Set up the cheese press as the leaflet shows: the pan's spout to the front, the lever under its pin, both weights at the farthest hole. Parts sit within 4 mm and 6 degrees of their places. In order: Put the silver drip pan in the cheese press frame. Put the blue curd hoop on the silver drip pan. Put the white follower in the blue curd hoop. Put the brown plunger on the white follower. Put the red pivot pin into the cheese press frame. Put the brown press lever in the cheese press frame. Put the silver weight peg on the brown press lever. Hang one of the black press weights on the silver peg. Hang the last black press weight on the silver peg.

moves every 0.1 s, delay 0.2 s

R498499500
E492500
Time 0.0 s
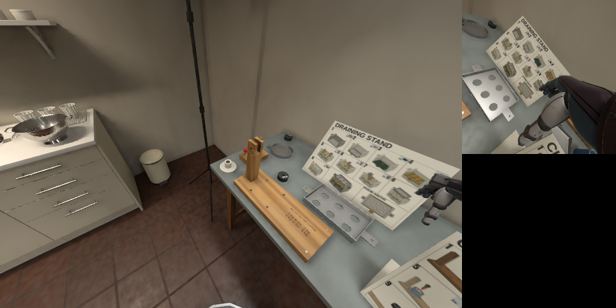C540 R625587302499600499564501577081t513490603i518589604m503589605r489590602l476588586e613555217 E539540

E470500
E439500
E404500
E375500
E355500
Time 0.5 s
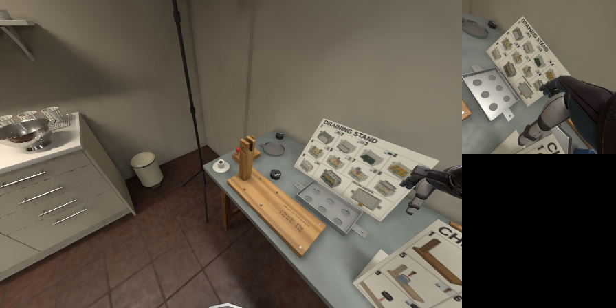C540 R613587318499600499553501585081t513490603i518589604m503589605r489590602l476588586e614555232 E532540

E346500
E349501
E363501
E389500
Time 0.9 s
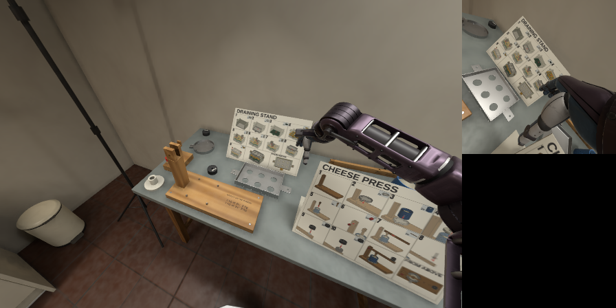C540 R545587363500600498497502600081t513490603i518589604m503589605r489590602l476588586e593555292 E498540

E424500
hold
hold
hold
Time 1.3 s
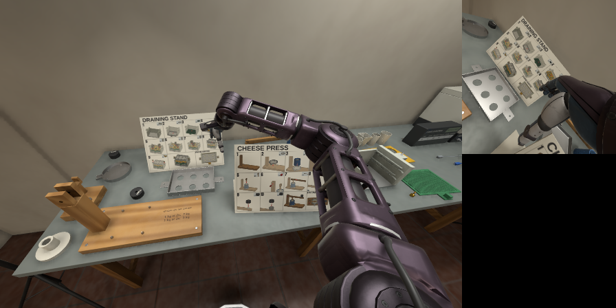C540 R479587368501600499452502588081t513490603i518589604m503589605r489590602l476588586e553555326 E471540

hold
hold
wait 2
B502502503
B509507512
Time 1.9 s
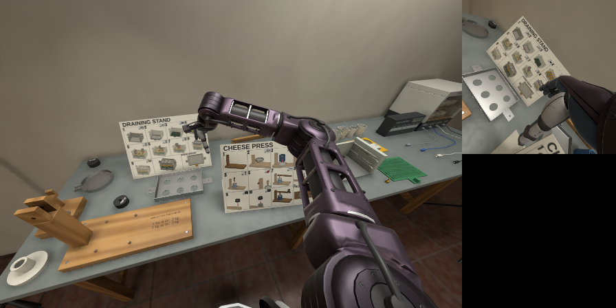C540 R476587367501600499450502587081t513490603i518589604m503589605r489590602l476588586e551555327 E470540

B519515525
B529524539
B537532551
B544538560
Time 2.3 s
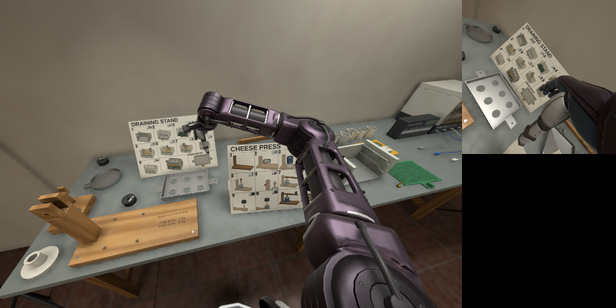C540 R475586367500600499450501587081t513490603i518589604m503589605r489590602l476588586e549555328 E470540

B548542566
B551545571
B550545572
B548543569
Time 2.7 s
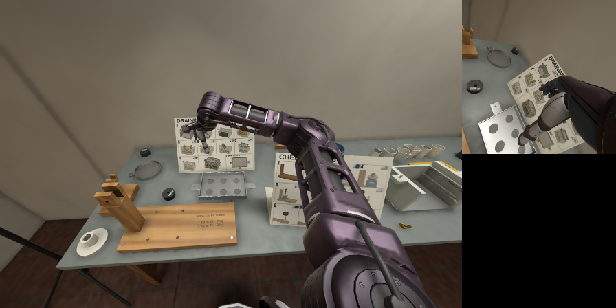C540 R475587367501600498450502587081t513490603i518589604m503589605r489590602l476588586e557555324 E470540

B546541565
B541536556
B533528545
B525521534
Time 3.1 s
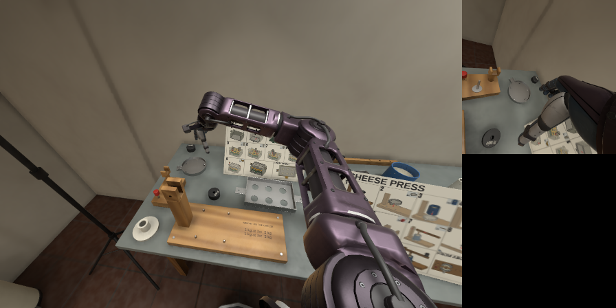C540 R476587367501600498450502587081t513490603i518589604m503589605r489590602l476588586e557555324 E470540

B515512521
hold
hold
hold
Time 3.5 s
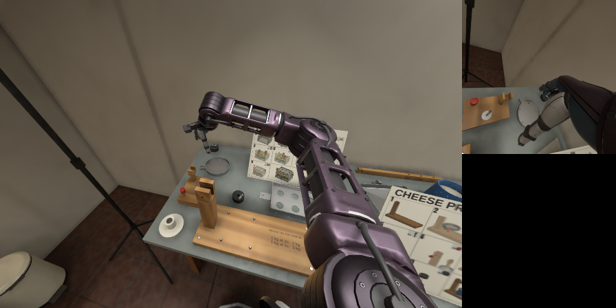C540 R477586367501600499450502587081t513490603i518589604m503589605r489590602l476588586e553555326 E470540

hold
R496501500
hold
hold
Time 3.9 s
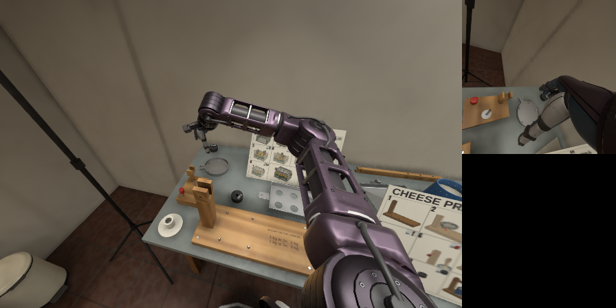C540 R476587367501600499450502587081t513490603i518589604m503589605r489590602l476588586e551555327 E470540

hold
hold
hold
hold
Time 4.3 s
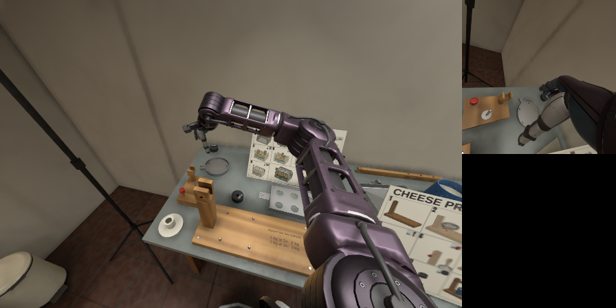C540 R476587367501600499450501587081t513490603i518589604m503589605r489590602l476588586e551555327 E470540

E503504
E513518
E524532
E527535
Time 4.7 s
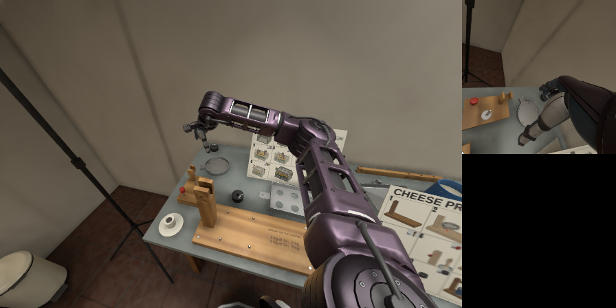C541 R477586368501600499451502587081t513490603i518589604m503589605r489590602l476588586e553555326 E471541

hold
hold
hold
hold
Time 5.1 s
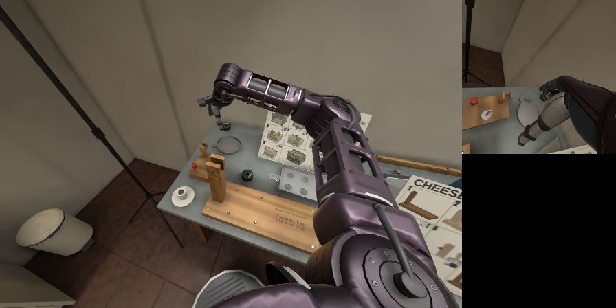C548 R491584371500600499460502592081t513490603i518589604m503589605r489590602l476588586e562552323 E476548

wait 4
Rr500495501l500499500
Ri501500500m501500500r500472498l501485506
Ri502500500m502500500r501448478l504459500
Rr502454460l506448478
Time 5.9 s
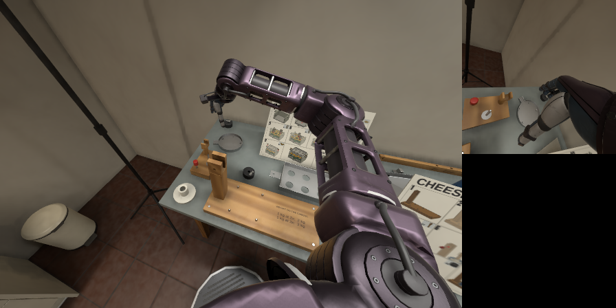C548 R491584371500600499460502592081t513490603i518589604m504589605r489580603l477584588e562552323 E476548

Rr501475459l504464462
Rr501494478l501487466
Rl500500484
Rr500500496l501500494
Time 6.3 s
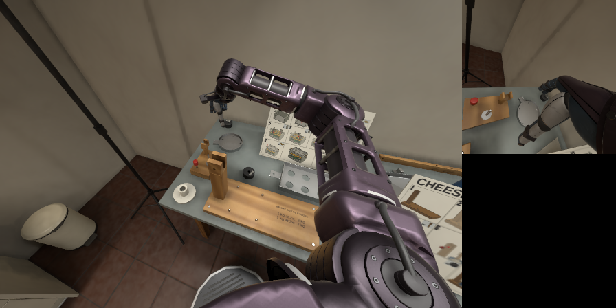C548 R491584371500600499460502592081t513489603i520589604m505589605r491534560l482532556e562552323 E476548

R500501500t500510501i500487501m500489500
R500505502500502500500t500512501i500485501m500488500
R502512505501504500500t500514501i500487500m500488500e501498500
R504520509501507500500t500512500i500489500m500488500r500500499e501495500
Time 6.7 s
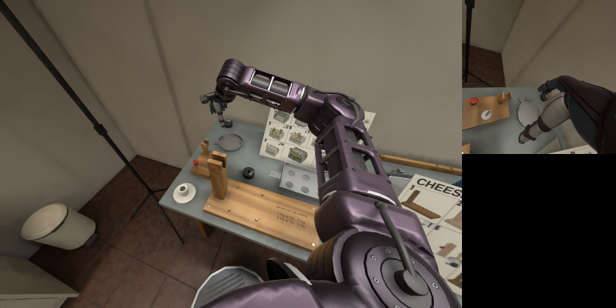C548 R491585372500600498461502592066t513499605i520576605m505579605r492533556l482532550e562552323 E476548

R507528514502510500500t500512500i500488500m500488500
R508535519502513500500t500512500i500488500m500488500e497507501
R509540522503514501500t500511500i500493500m500488500
R509540524503514501500t500509500i500495500m500495500
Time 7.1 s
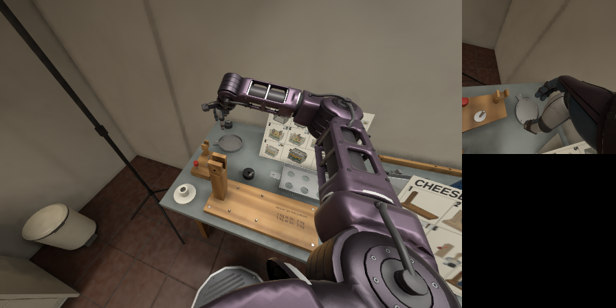C548 R494597378500600500474500597037t513514605i520562605m505565605r492533556l482532550e561553323 E476548

R509540523503514500500t500503500i500497500m500495500
R509540521503514500500t500499500i500499500m500499500
R508542519503514500500t500505499i500496499m500495499
R507544517502513501500t500502500i500499500m500499500
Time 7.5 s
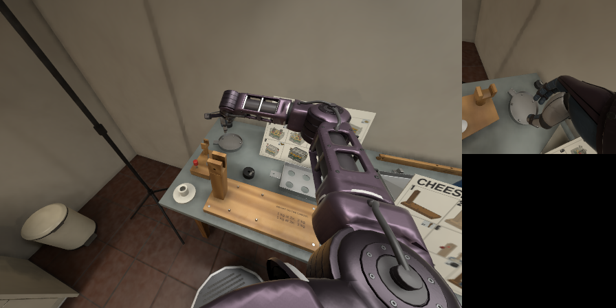C548 R497609386500600503490497599028t513519605i520559605m505559605r492533556l482532550e557559324 E476548

R505544515502512500500t500506499i500497499m500497499
R504546512502511500500t500499500i500501500m500501500
R502545508502510500500t500499500
R501542505501509500500
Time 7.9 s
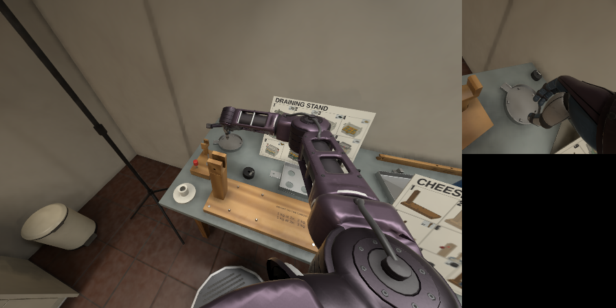C548 R500626392500600505506495600021t513523604i520556605m505556605r492533556l482532550e550568324 E476548

R499533502501507500500
R499523500
R499514499500502500500
R500506499500501500500
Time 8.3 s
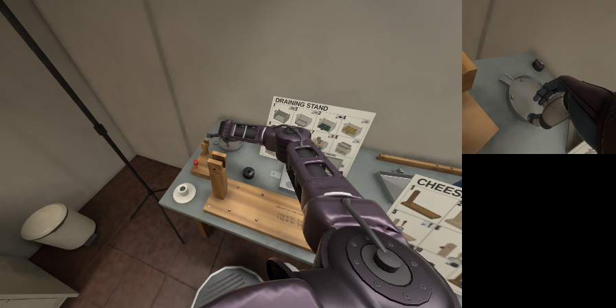C548 R501640394501600506515494599024t513521604i520557605m505558605r492533556l482532550e544575323 E476548

hold
hold
hold
hold
hold
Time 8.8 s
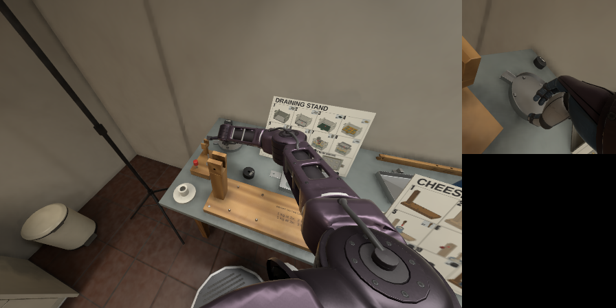C548 R501642394501600505516495599024t513521604i520557605m505558605r492533556l482532550e543576323 E476548

R500498498
hold
hold
R499499499
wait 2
R499500499
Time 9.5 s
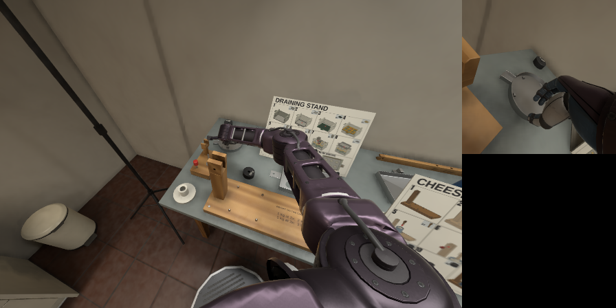C548 R501641394501600505516495599024t513521604i520557605m505558605r492533556l482532550e543576323 E476548

R499502499
R499504499
R500505499
R500505498
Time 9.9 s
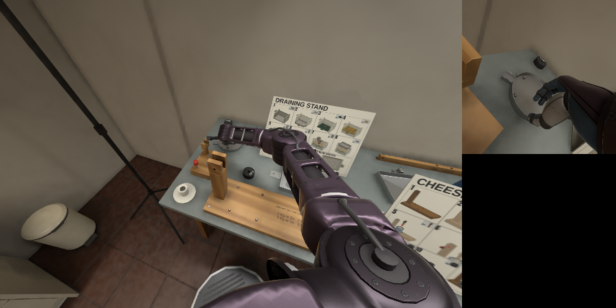C548 R500643394501600505516495599024t513521604i520557605m505558605r492533556l482532550e542576323 E476548

R500506498
R499506498
R499506498
R499506498
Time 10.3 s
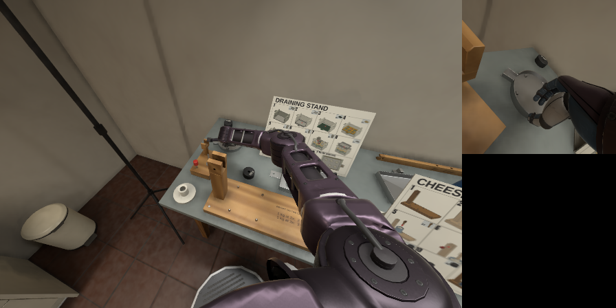C548 R501645394501600505516495599024t513521604i520557605m505558605r492533556l482532550e541578322 E476548

R500506498
R500506499
R500506499
R500506499
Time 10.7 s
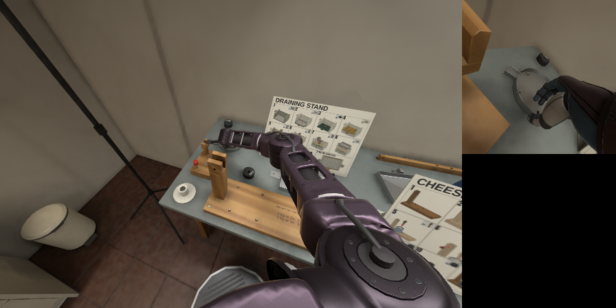C548 R500648394501600505516495599024t513521604i520557605m505558605r492533556l482532550e540579322 E476548

R499506498
R499506498
R499506498
R499506498
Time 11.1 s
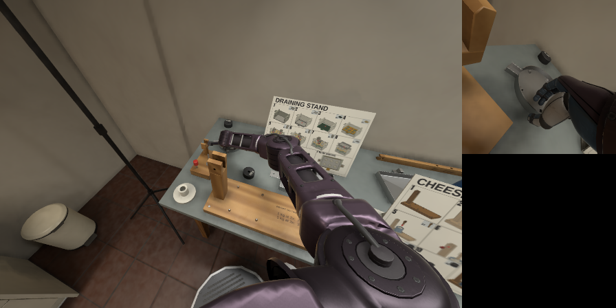C548 R500650393501600505516495599024t513521604i520557605m505558605r492533556l482532550e539580321 E476548

R500506498
R500505499
R500504499
R500499499
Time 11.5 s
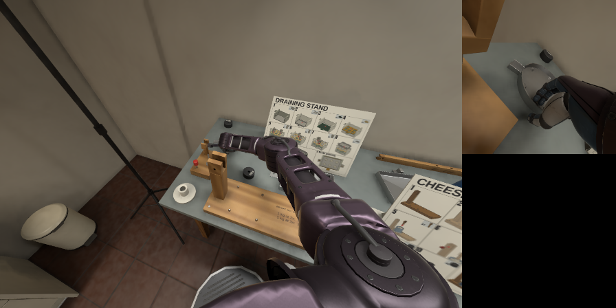C548 R500652394501600506516494599023t513521604i520557605m505557605r492533556l482532550e538582321 E476548

hold
Rm500500501
R499499499
hold
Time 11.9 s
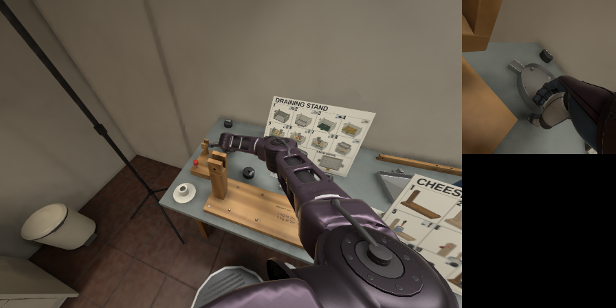C548 R500652393501600506516494599024t513521604i520557605m505557605r492533556l482532550e538582321 E476548

hold
Rt500505500i500496500m500495500
hold
R499499498i500496500m500495500
Rt500504500i500496500m500495500
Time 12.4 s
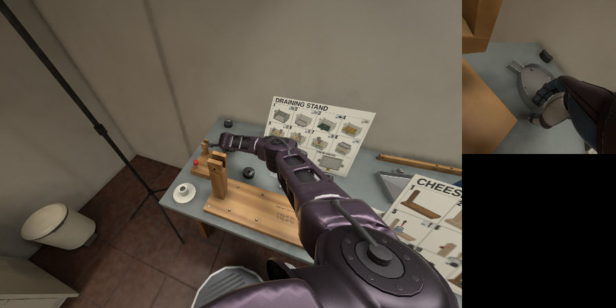C548 R500652393501600506516494599016t513525604i520554605m505553605r492533556l482532550e538582321 E476548

Rt500504500i500496500m500495500
Rt500504500i500496500m500495500
Rt500504500i500496500m500495500
Rt500504500i500496500m500495500
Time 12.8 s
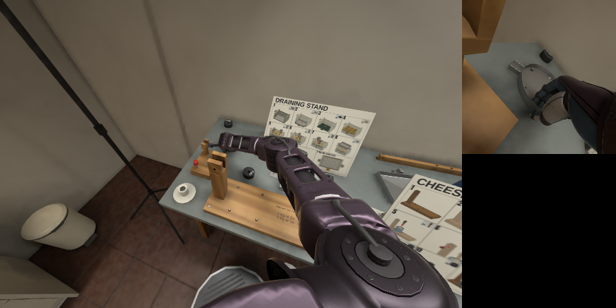C548 R500652393501600505516494599008t513529604i520550605m505548605r492533556l482532550e538582321 E476548

Rt500504500i500496500m500495500
Rt500504500i500495500m500498500
Rt499500500i500495500m500500499
Rt501510496i499496498m500494497
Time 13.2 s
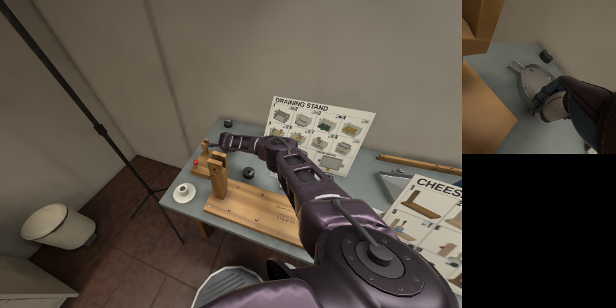C548 R500652393501600506516494599000t513532605i520546605m505545606r492533556l482532550e538581321 E476548

Rt503524488i497490494m499487493r500500498l500500498
Rt505535478i496484490m498482489
Rt505534478i496483491r500500497l501500498
Rm499482489l501500498
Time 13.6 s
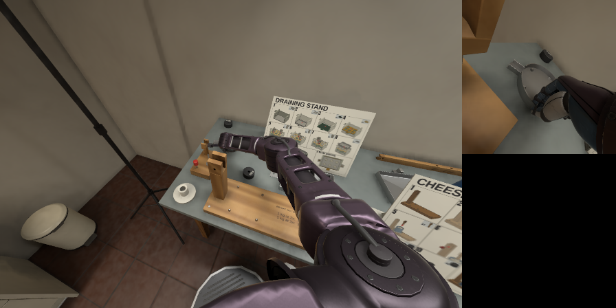C548 R500652393501600505516495599000t513535604i519544604m505543605r492533554l482532548e538582321 E476548

Rr500500498
Rt505533479r500500498l500500498
Ri496484491r500500498l500500498
hold
R500497499r500500498l500501498
R500494499
R501488498
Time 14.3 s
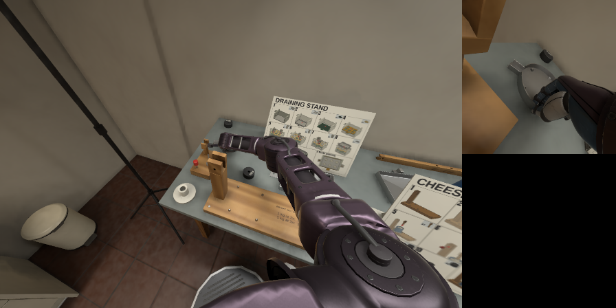C548 R500652393501600505516495599000t513535604i520544604m505543605r492533550l482533544e538581321 E476548

R502482497r500501499l500501499
R503477496500499500500
R506475495500498500500
R509474493500496500500
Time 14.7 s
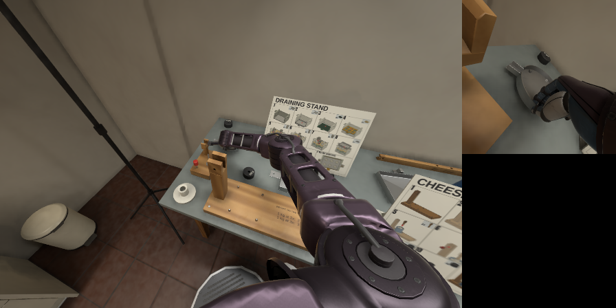C548 R501647393501600505516494599000t513535603i520544605m505544605r492534549l482534543e542578322 E476548

R511475492500495500500t505532480i496483491m498481487r500501499l500501499
R510479493501495500500
R507485494500496500500
R503491496500498500500
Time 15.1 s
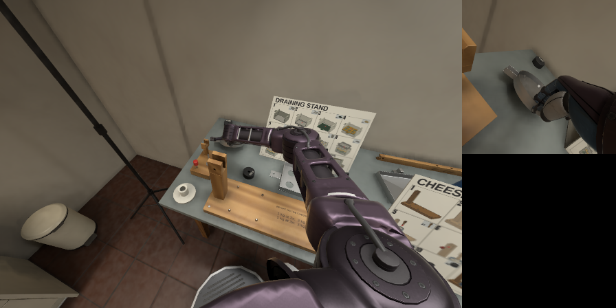C548 R505637390500600506509494599000t513537603i519545605m506544606r492535548l482535542e552573322 E476548

Rt505530481i497481490r499501499
R500498499
hold
hold
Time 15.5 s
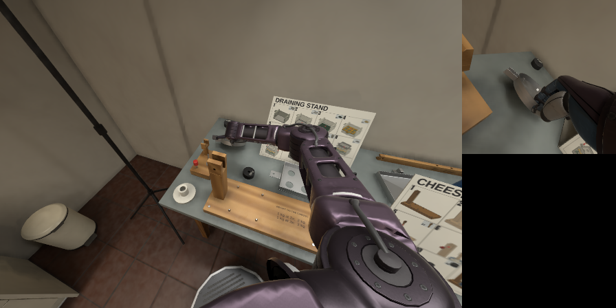C548 R506636390500600505508495600000t513537603i519546605m506544606r491535547l482535542e554572322 E476548

hold
R499498498501500500500
hold
Rm497480486r500501500
R500499499
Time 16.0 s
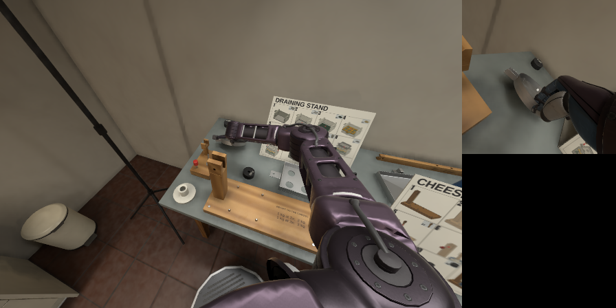C548 R506636390500600506508494599000t513537603i519546605m506544606r491536547l482535542e554572322 E476548

hold
hold
hold
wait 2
R500498497502500500500
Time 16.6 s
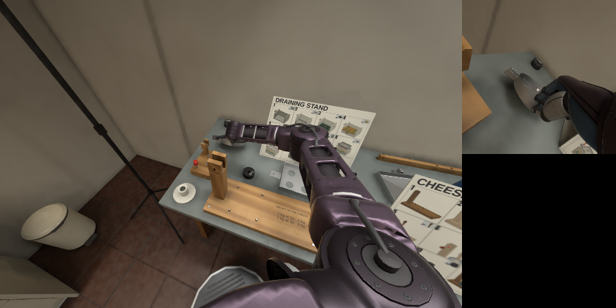C548 R506636390500600506508494599000t513537603i519546605m506544606r491536547l482535542e554572322 E476548

R500497496503499500500t504529482m497479485
R502496494505498499500
R503494492507497499500
R505493490509497499500
R505492490509497500500
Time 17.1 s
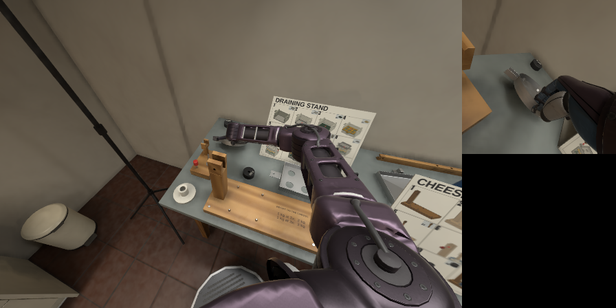C548 R506635388501599511506489599000t513537603i519546605m506544606r491536547l482535542e557572321 E476548

R505493490509497500500
R504493490509497500500
R503495492507498500500
R502496494505498500500
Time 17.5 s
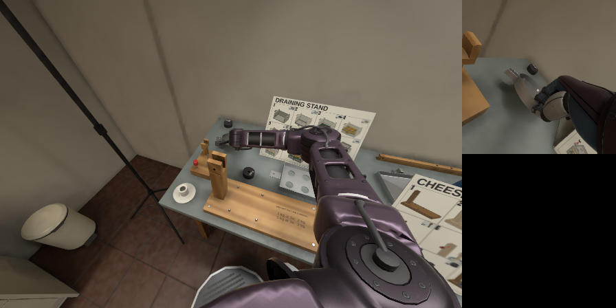C548 R508633386500598521503479598000t513537603i519546605m506544606r491536547l482535542e563572319 E476548

hold
hold
hold
hold
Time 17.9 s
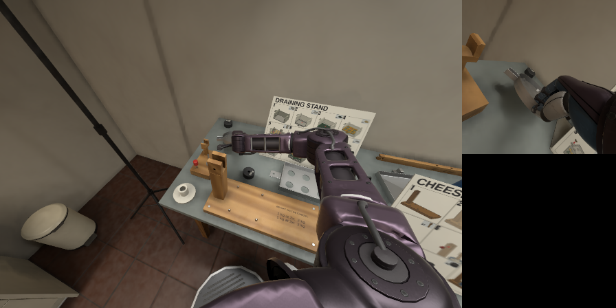C548 R509632385500597526500474597000t513537603i519546605m506544606r491536547l482535542e565572319 E476548

hold
B497499500
Rt504528483i497481490m498479484 B487496500
B472493500
B457489500
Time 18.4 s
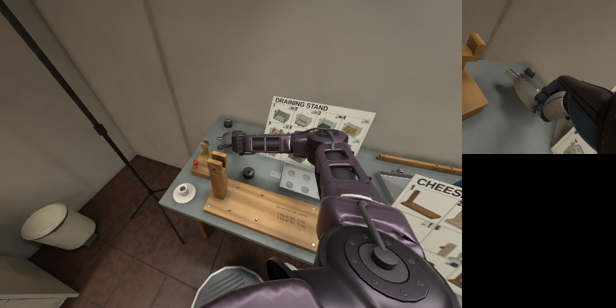C548 R509632384500597526500474597000t513537603i519546605m506544606r491536547l482535542e566572317 E476548

B447486501
B440484501
B439484501
B442485500
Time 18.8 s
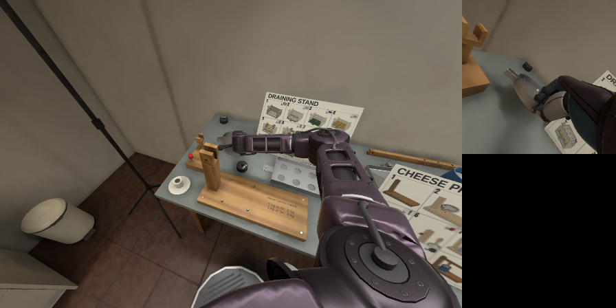C548 R510631384500596526500474596000t513537603i519545605m505544606r491536547l482535542e568572316 E476548

B448486500
B459489500
B471493500
B487497500
